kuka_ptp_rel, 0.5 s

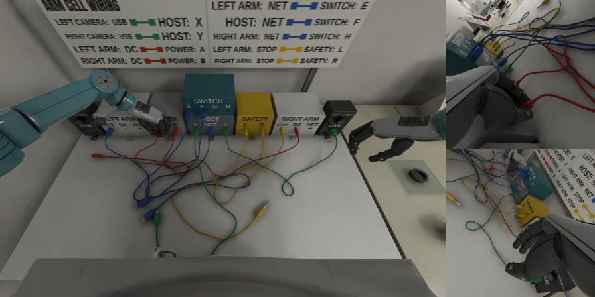R joints 83 96 -85 121 106 -50 -33, 370 -359 173, 0 0 -100, 64 77 0, 28, tips 16 25 124, 24 68 125, 7 69 125. L joints 72 40 -78 62 112 -66 -81, 541 237 48, 5 0 -100, 0 100 0, 7, tips 16 -35 124, 23 -57 126, 7 -58 125. Torso joints 351. Base. Head 0 55. Camera 125 0 546, 57 0 -82, 0 -100 0

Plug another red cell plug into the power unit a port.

R: PTP_REL {A1 -0.01, A2 -0.18, A3 -0.01, A4 -0.18, A5 -0.01, A6 -0.02, A7 0.01}
R: GRIP(27.4)
L: PTP_REL {A1 0.69, A2 -2.60, A3 0.34, A4 -4.75, A5 0.42, A6 -2.19, A7 -2.36}
L: GRIP(0.0)
L: SET_thumb({thumb_x 0.3, thumb_y -3.6, thumb_z -3.2})
L: SET_index({index_x 0.0, index_y 1.2, index_z -0.9})
L: SET_middle({middle_x -0.5, middle_y 2.0, middle_z -1.5})
